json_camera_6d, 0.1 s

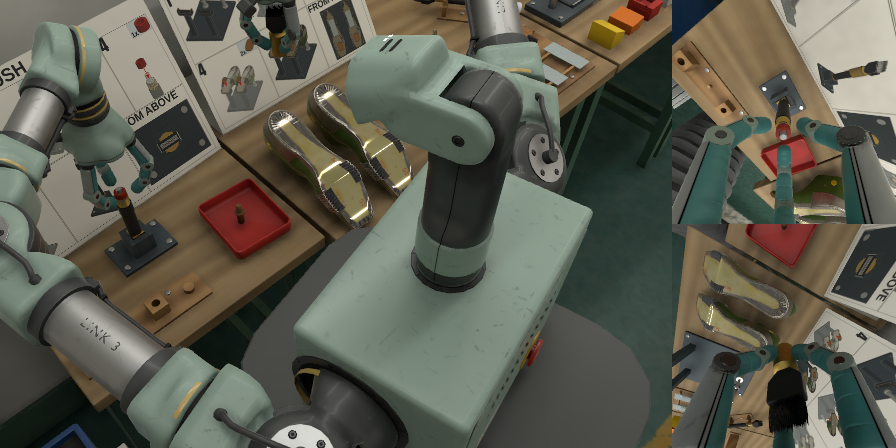R -93 -296 1076, 1 62 78, -64 -60 48, 21, tips 0 -16 147, 15 9 146, -18 10 147. L -325 -54 999, 2 62 78, -68 -57 47, 34, tips 0 25 147, 22 -12 146, -21 -12 147. Base. Camera 895, -1 -62 -78
{"right": {"position": [-0.093, -0.296, 1.076], "rotation": [-0.772, 0.504, -0.389, -0.636, -0.602, 0.483], "gripper": 0.021, "thumb": [0.000, -0.016, 0.147], "index": [0.015, 0.009, 0.146], "middle": [-0.018, 0.010, 0.147]}, "left": {"position": [-0.325, -0.054, 0.999], "rotation": [-0.733, 0.539, -0.414, -0.680, -0.566, 0.466], "gripper": 0.034, "thumb": [0.000, 0.025, 0.147], "index": [0.022, -0.012, 0.146], "middle": [-0.021, -0.012, 0.147]}, "base": [0.000, 0.000, 0.000]}

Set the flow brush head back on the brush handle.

{"right": {"position": [-0.107, -0.286, 1.066], "rotation": [-0.804, 0.471, -0.363, -0.594, -0.627, 0.504], "gripper": 0.006, "thumb": [-0.001, -0.014, 0.146], "index": [0.009, 0.009, 0.144], "middle": [-0.008, 0.006, 0.143]}, "left": {"position": [-0.325, -0.064, 0.982], "rotation": [-0.734, 0.539, -0.414, -0.679, -0.567, 0.466], "gripper": 0.034, "thumb": [0.000, 0.025, 0.147], "index": [0.022, -0.012, 0.146], "middle": [-0.021, -0.012, 0.147]}, "base": [0.000, 0.000, 0.000]}
